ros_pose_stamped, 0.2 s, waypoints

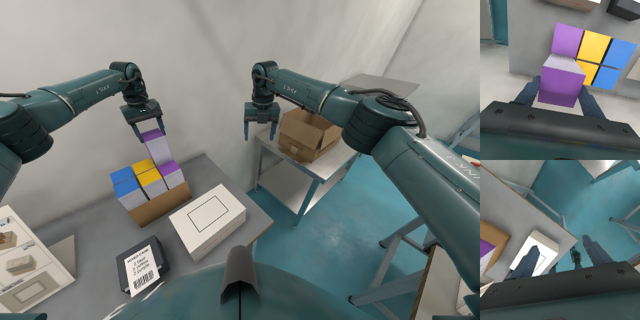R 609 -70 318, 0 0 -100, 1 -100 0, 82. L 622 328 315, 0 0 -100, -64 77 1, 69. Base. Head 0 42. Camera 113 0 647, 74 0 -67, 0 -100 0
right_pose: {position: {x: 0.6092, y: -0.0702, z: 0.3179}, orientation: {x: -1.000, y: -0.004, z: 0.001, w: 0.002}}
right_gripper: {position: 0.0817}
left_pose: {position: {x: 0.6220, y: 0.3285, z: 0.3147}, orientation: {x: 0.338, y: -0.941, z: -0.003, w: 0.001}}
left_gripper: {position: 0.0687}
base: {forward: 0.0000, left: 0.0000, turn_left: 0.000}
head: {pan: 0.000, tilt: 0.731}

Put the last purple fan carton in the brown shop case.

right_pose: {position: {x: 0.6090, y: -0.0704, z: 0.3182}, orientation: {x: -1.000, y: -0.004, z: 0.001, w: 0.002}}
left_pose: {position: {x: 0.6260, y: 0.3285, z: 0.3097}, orientation: {x: 0.337, y: -0.941, z: -0.003, w: 0.001}}
left_gripper: {position: 0.0657}
base: {forward: 0.0000, left: 0.0001, turn_left: 0.001}
head: {pan: 0.002, tilt: 0.731}
